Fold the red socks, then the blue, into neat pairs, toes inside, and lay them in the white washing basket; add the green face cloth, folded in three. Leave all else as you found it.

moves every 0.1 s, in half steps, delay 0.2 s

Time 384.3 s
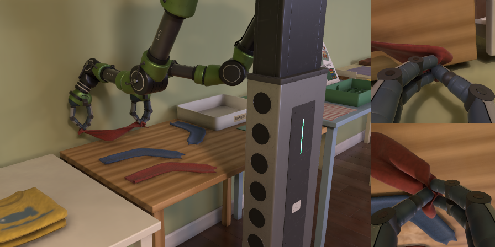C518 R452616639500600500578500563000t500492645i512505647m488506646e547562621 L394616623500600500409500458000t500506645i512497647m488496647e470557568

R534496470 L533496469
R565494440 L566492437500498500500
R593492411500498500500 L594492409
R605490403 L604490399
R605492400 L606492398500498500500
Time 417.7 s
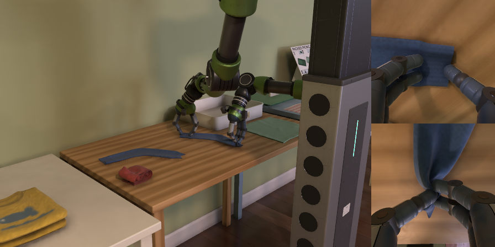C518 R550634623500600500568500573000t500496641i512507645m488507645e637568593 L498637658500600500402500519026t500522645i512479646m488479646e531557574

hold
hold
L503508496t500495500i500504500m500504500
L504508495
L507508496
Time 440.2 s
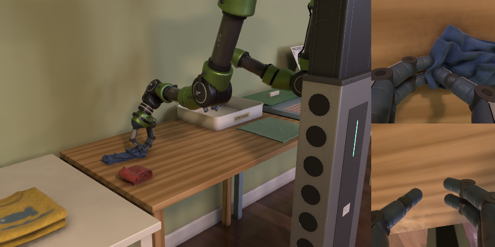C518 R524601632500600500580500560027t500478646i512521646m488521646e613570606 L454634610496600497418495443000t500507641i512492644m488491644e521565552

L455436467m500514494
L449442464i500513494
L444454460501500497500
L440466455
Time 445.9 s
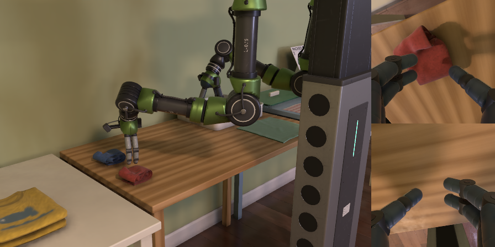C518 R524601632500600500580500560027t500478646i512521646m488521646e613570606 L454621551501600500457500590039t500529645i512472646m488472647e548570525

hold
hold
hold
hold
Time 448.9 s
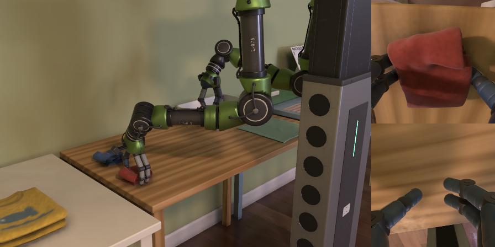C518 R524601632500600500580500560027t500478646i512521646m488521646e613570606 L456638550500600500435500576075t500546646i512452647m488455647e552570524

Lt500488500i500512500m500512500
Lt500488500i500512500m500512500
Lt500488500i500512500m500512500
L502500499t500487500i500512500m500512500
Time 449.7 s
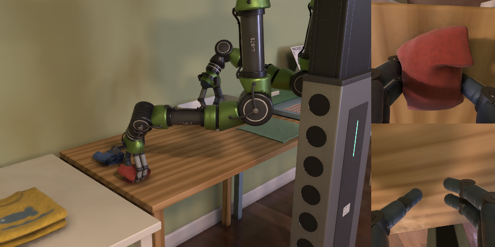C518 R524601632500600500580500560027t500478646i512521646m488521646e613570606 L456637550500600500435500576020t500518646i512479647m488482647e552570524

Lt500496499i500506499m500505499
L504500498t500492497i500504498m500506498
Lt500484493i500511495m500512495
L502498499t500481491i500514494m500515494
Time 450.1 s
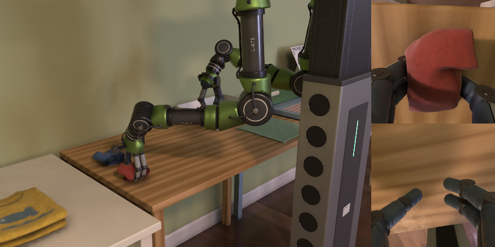C518 R524601632500600500580500560027t500478646i512521646m488521646e613570606 L456637550500600500435500576010t500514646i512486647m488487647e552570524

Lt500485493i500512496m500513495
Li500511496m500512495
Lt500487494i500510496
Lt500488495i500509497m500511496
hold
Lm500510496
Lt500489495i500508497
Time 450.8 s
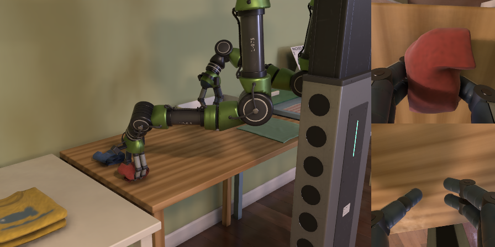C518 R524601632500600500580500560027t500478646i512521646m488521646e613570606 L456637550500600500435500576006t500511645i512488646m488488646e552570524

hold
Lt500487494i500510496m500511496
L502496499t500480489i500516493m500517492
L502488499t500477488i500518492m500519491
L502464499
L503436501500502500500t500478488
L502416508500504500500
L503408519500510500500
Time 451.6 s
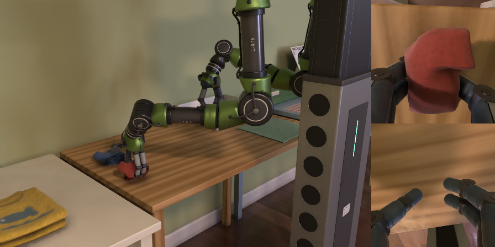C518 R524601632500600500580500560027t500478646i512521646m488521646e613570606 L456633550500600500436500576005t500510644i512488646m488488646e552570524

L502408542500520500500
L503410564500530500500
L504420584500540500500
L505432597500546500500
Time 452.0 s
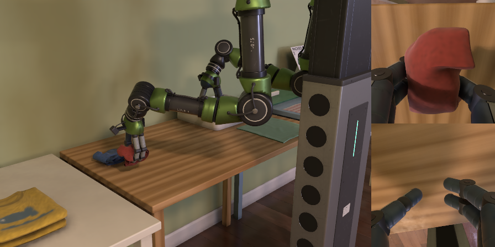C518 R524601632500600500580500560027t500478646i512521646m488521646e613570606 L456618556500600500443500582005t500510644i512488646m488488646e550570524

L504452609500552500500
L504470618502556499500
L505486624502558499500
L507494628502560499500
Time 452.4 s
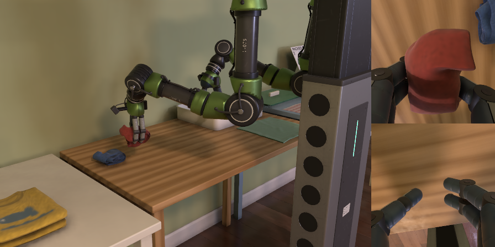C518 R524601632500600500580500560027t500478646i512521646m488521646e613570606 L456609573499600499467501594004t500510644i512489646m488488646e541571526

L507498630502560499500
L507498630502560499500
L506498629502560499500
L504498622502558499500
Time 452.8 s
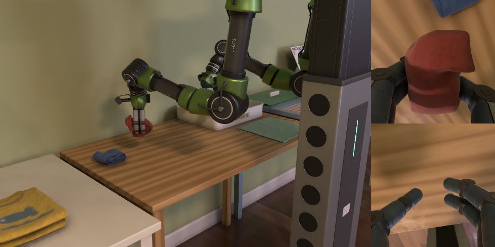C518 R524601632500600500580500560027t500478646i512521646m488521646e613570606 L457609594500600499500501600003t500509644i512489646m488488646e530570533

L504498588502542499500
L504498550502524499500
hold
hold
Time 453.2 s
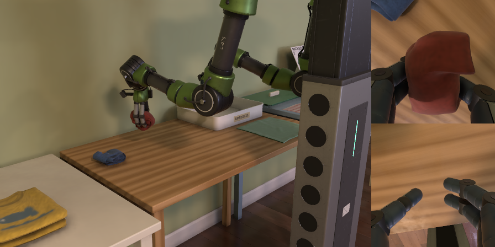C518 R524601632500600500580500560027t500478646i512521646m488521646e613570606 L457609610500600499526501597003t500508643i512489646m488488646e521567541

hold
hold
L502498499
hold
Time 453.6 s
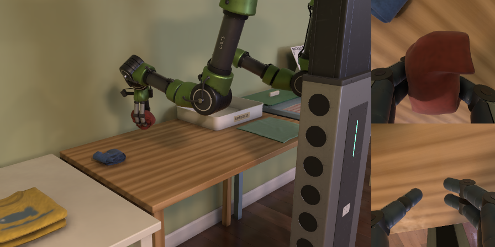C518 R524601632500600500580500560027t500478646i512521646m488521646e613570606 L458609610500600500527500596003t500508643i512489646m488488646e520567541

hold
B500499498
B500498496
B501496493
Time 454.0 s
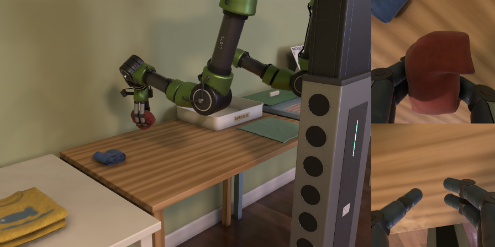C518 R524601632500600500580500560027t500478646i512521646m488521646e613570606 L458609611500600500527500596003t500508643i512489646m488488646e521567542

B502495490
B502494488
B502493486
L502498499 B502492485
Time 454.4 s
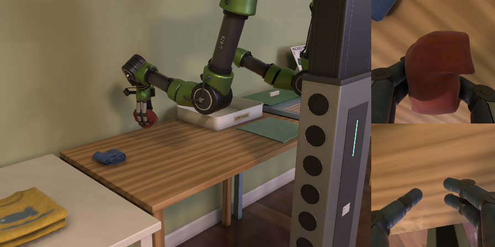C518 R528601636500600500582500557027t500478646i512521646m488521646e615570607 L460609616500600500530500596002t500508643i512489646m488488646e521567545

B502491484
B502491483
B502491482
B502491483
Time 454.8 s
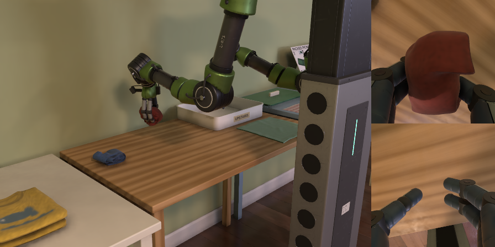C518 R534601642500600500584500554027t500478646i512521646m488521646e620570609 L466609625500600500534500594002t500508643i512489646m488488646e523567552

B502492484
B503493485
B502493486
B502494488
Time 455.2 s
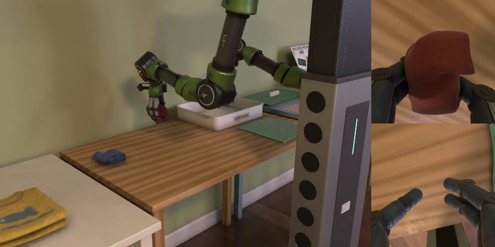C518 R540601648500600500587500549027t500478646i512521646m488521646e625570611 L471609634500600500538500592002t500508643i512489646m488488646e525567558

B501495491
B501497494
B500498496
hold
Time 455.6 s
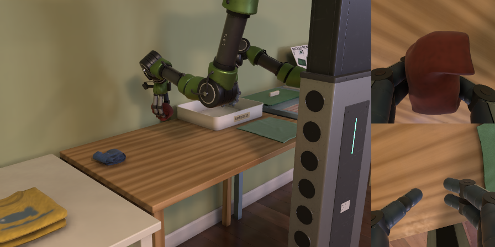C518 R544601651500600500588500547027t500478646i512521646m488521646e628570612 L475609640500600500541500591002t500508643i512489646m488488646e527567562

B500499498
B501498496
B501496493
B502495490
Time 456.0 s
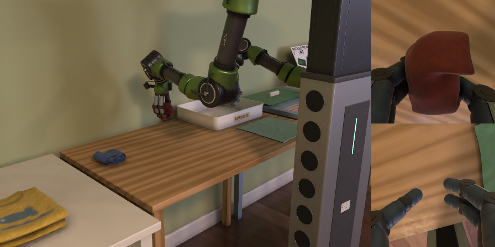C518 R545601652500600500589500546027t500478646i512521646m488521646e628570612 L476609641500600500542500591002t500508643i512489646m488488646e527567563

B502494488
B502493486
B502492485
B502491484
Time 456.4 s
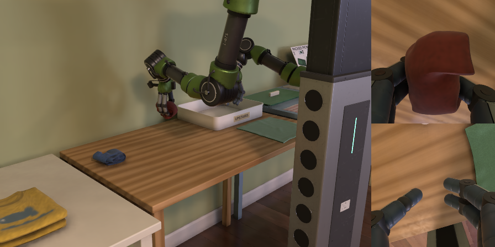C518 R550601656500600500590500543027t500478646i512521646m488521646e632570613 L480609647500600500545500589002t500508643i512489646m488488646e529567567

B502491483
B502491482
B503491483
B503491484
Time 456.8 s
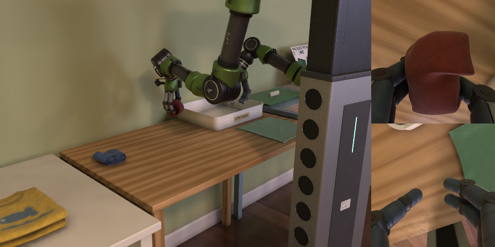C518 R557601661500600500592500539027t500478646i512521646m488521646e637570615 L487609656500600500549500587002t500508643i512489646m488488646e532567574

B502492485
B501493485
B501494487
B502495490
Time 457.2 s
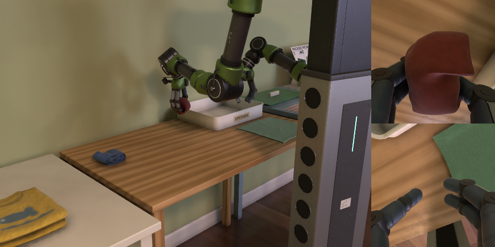C518 R564601666500600500594500535027t500478646i512521646m488521646e642570616 L494609664500600500553500585002t500508643i512489646m488488646e535567580

B501496493
B501498495
hold
B500499498
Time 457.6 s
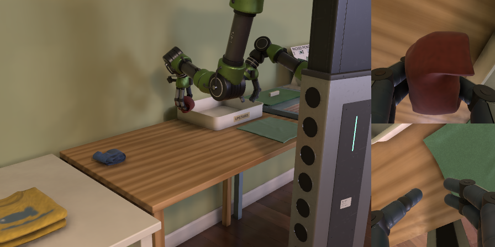C518 R568601668500600500595500532027t500478646i512521646m488521646e644570616 L498609667500600500555500584002t500508643i512489646m488488646e536567582

B500498497
B501497494
B502495491
B502494489
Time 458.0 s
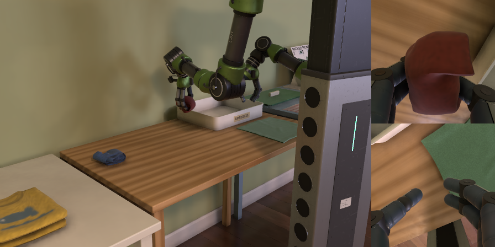C518 R569601668500600500595500532027t500478646i512521646m488521646e645570616 L498609668500600500556500583002t500508643i512489646m488488646e537567583

B502493487
B502492485
B502491483
B502491483
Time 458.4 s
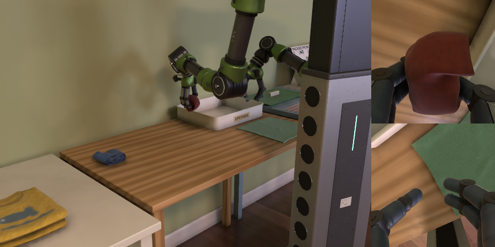C518 R575601672500600500596500528027t500478646i512521646m488521646e649570617 L505609675500600500559500581002t500508643i512489646m488488646e540567588

B502491483
B502492483
B502492483
B502492484
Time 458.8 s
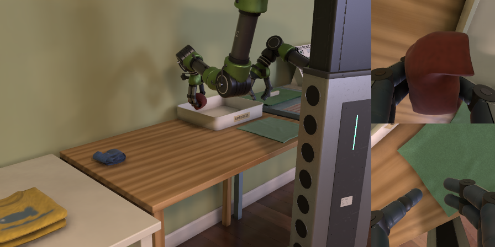C518 R583601676500600500597500523027t500478646i512521646m488521646e654570617 L514609682500600500563500578002t500508643i512489646m488488646e544567594

B502493486
B502494488
B502495491
B501496493
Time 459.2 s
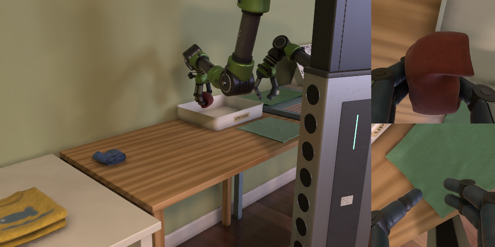C518 R590601679500600500598500519027t500478646i512521646m488521646e659570617 L521609688500600500566500575002t500508643i512489646m488488646e547567599

hold
B500499498
B501499497
B501497494
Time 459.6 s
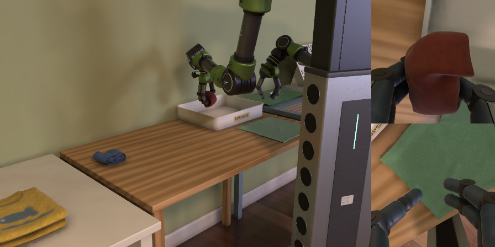C518 R593601680500600500598500518027t500478646i512521646m488521646e660570617 L523609690500600500567500574002t500508643i512489646m488488646e549567600

B501495490
B502493487
B502492485
B502491484
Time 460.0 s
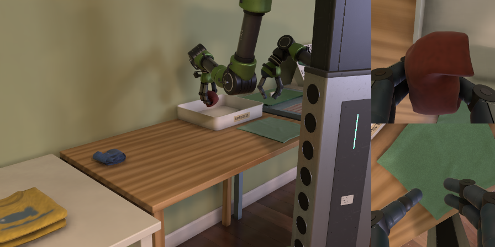C518 R597601682500600500599500515027t500478646i512521646m488521646e663570617 L527609694500600500569500572002t500508643i512489646m488488646e551567603

B502492484
B502493486
B502495489
B501496492
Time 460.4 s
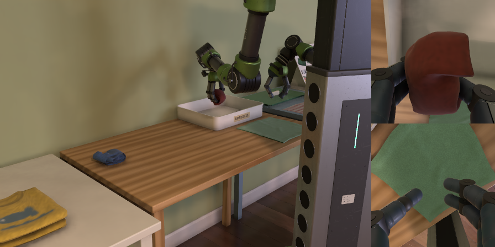C518 R604601684500600500599500511027t500478646i512521646m488521646e667570617 L535609699500600500572500570002t500508643i512489646m488488646e554567607

hold
hold
hold
hold
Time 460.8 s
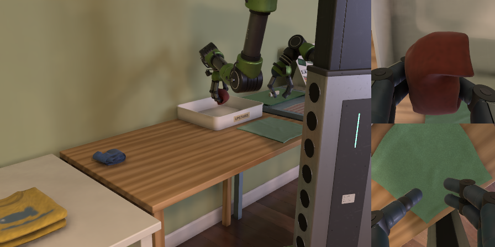C518 R607601685500600500600500509027t500478646i512521646m488521646e669570617 L539609701500600500573500568002t500508643i512489646m488488646e556567610

hold
hold
hold
L504528500500502500500
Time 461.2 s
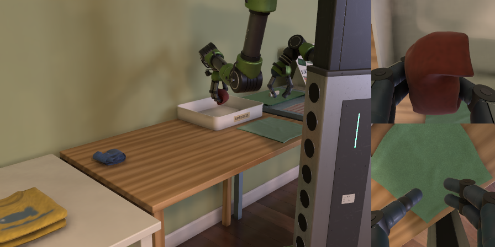C518 R607601685500600500600500509027t500478646i512521646m488521646e669570617 L539609701500600500573500568002t500508643i512489646m488488646e556567610

L507560501
L507590501
L504598500501502502500
L504592498
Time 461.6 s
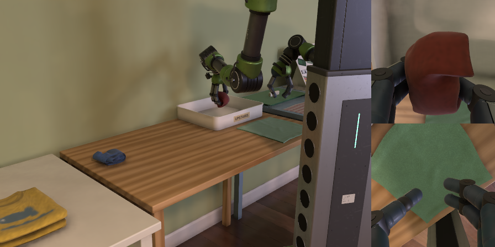C518 R607601685500600500600500509027t500478646i512521646m488521646e669570617 L539616702500600500574500568002t500508643i512489646m488488646e557567609

L503582496
L503568496
L501554497
L501534497
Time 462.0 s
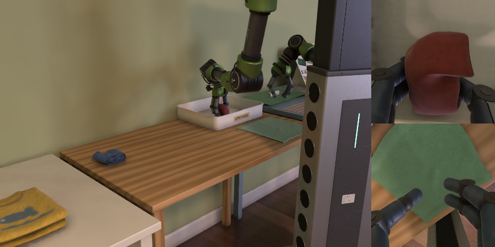C518 R607601685500600500600500509027t500478646i512521646m488521646e669570617 L540631702500600500574500567002t500508643i512489646m488488646e557567609

hold
hold
L502500499
hold
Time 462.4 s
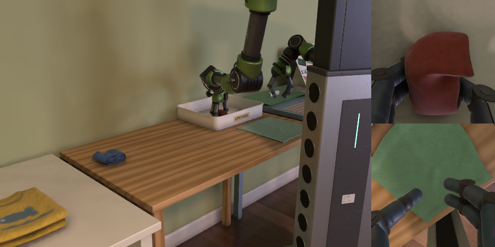C518 R607601685500600500600500509027t500478646i512521646m488521646e669570617 L540635701500600500574500567002t500508643i512489646m488488646e557567609

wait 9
Lt500489494i500508496m500511495
Lt500516503i500484502m500486502
Lt500541504i500467503m500463502
Lt500548502i500459501m500464501
Li500469499m500469498
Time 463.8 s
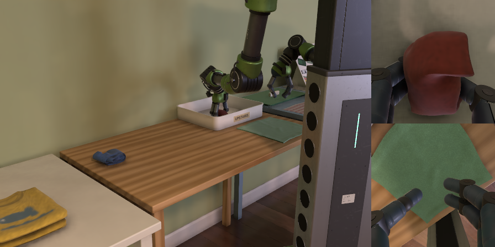C518 R607601685500600500600500509027t500478646i512521646m488521646e669570617 L540635702500600500574500567030t500523646i512476648m488475648e557567609

Lt500515498i500482498
Li500493499
hold
L501494497m500499500
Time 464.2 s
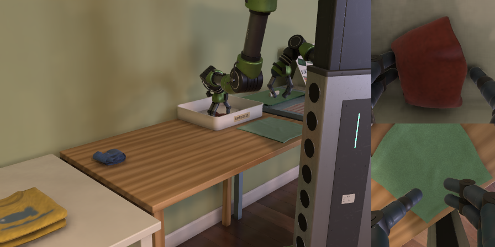C518 R607601685500600500600500509027t500478646i512521646m488521646e669570617 L540635702500600500574500567094t500556646i512445647m488446646e557567609

L501490497
L501472497
L502454499
L500432500
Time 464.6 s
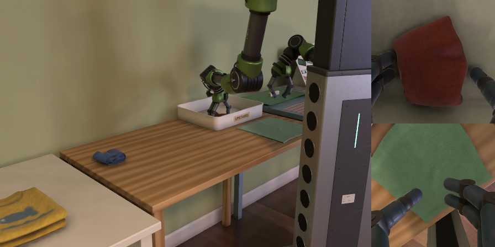C518 R607601685500600500600500509027t500478646i512521646m488521646e669570617 L540634701500600500574500567094t500556646i512445647m488444646e557567609

L501418497
L494412494500498500500
L488416486499496498500
L465436464499488498500
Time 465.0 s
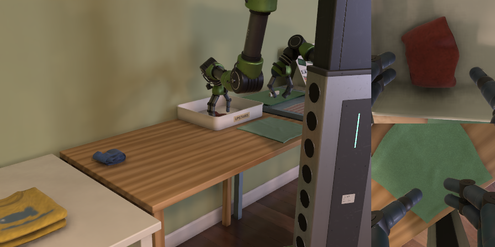C518 R607601685500600500600500509027t500478646i512521646m488521646e669570617 L539622701500600500574500567094t500556646i512445647m488444646e557567608

L440458439500478500500
L415482414500468500500
L399496396500462500500
L390504389500460500500
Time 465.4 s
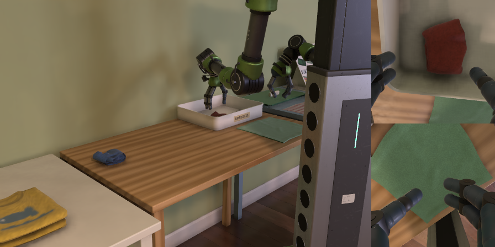C518 R607601685500600500600500509027t500478646i512521646m488521646e669570617 L533614696500600500569500573094t500556646i512445647m488445646e557568606

L388506385498458501500
L386508384498458501500
L386508384498458501500
L386508384498458501500
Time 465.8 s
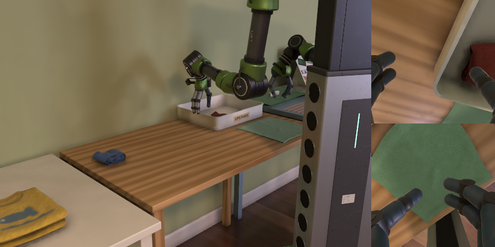C518 R607601685500600500600500509027t500478646i512521646m488521646e669570617 L513615676501600501548499588094t500556646i512445647m488445646e559570594

L387508383498458501500
L386508384499458503500
L385508383499458503500
L385508383498458501500
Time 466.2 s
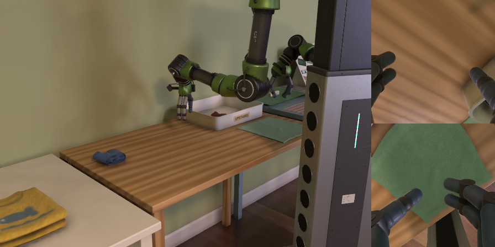C518 R607601685500600500600500509027t500478646i512521646m488521646e669570617 L494616657501600501526499597094t500556646i512445647m488445646e560570590

L386508384498458501500
L386508384498458501500
L386508384498460501500
L385506383498460501500
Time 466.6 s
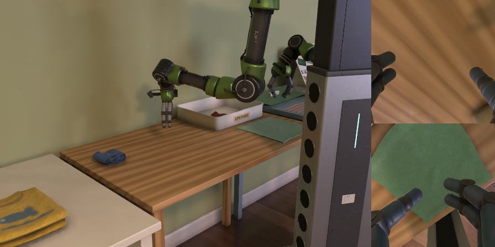C518 R607601685500600500600500509027t500478646i512521646m488521646e669570617 L476618639501600501503499600094t500556646i512445647m488445646e555570590

L383506384496458502500
L383506384497458504500
L384506385499458503500
L386506384499458503500
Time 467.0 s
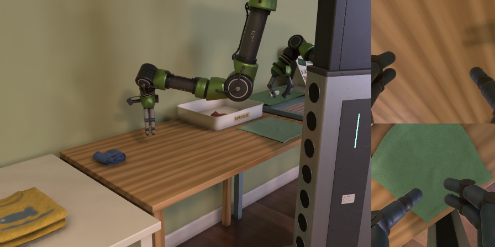C518 R607601685500600500600500509027t500478646i512521646m488521646e669570617 L457619620501600500480500598094t500556646i512445647m488445646e545568589

L386506384498458501500
L386506384498458501500
L386506384498458501500
L412504409499468503500
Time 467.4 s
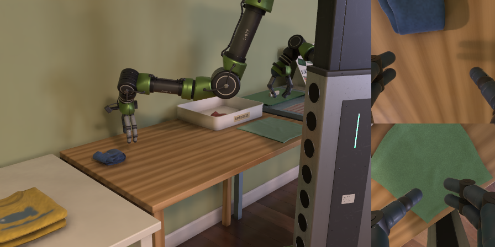C518 R607601685500600500600500509027t500478646i512521646m488521646e669570617 L440620604501600501460500592094t500556646i512445647m488445646e535565587

L447500444499480503500
hold
hold
hold
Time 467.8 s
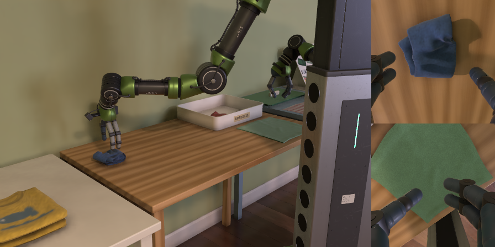C518 R607601685500600500600500509027t500478646i512521646m488521646e669570617 L426621590501600501445500583094t500556646i512445647m488445646e522560582

hold
hold
hold
hold
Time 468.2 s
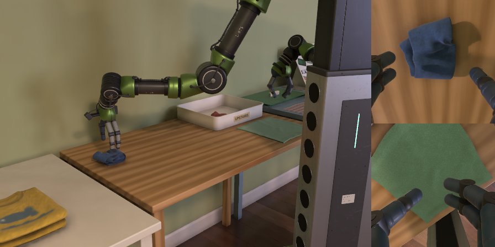C518 R607601685500600500600500509027t500478646i512521646m488521646e669570617 L426621590500600500444500583094t500556646i512445647m488445646e522560582

L503498501
hold
hold
hold
L500520496t500502500i500498500m500498500
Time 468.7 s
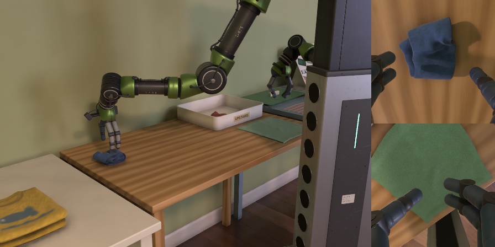C518 R607601685500600500600500509027t500478646i512521646m488521646e669570617 L426621591500600500444500583094t500556646i512445647m488445646e522560583

L501542493t500510500i500489500m500490500
L500558491t500510500m500490500
L500560491
L499552494t500503500
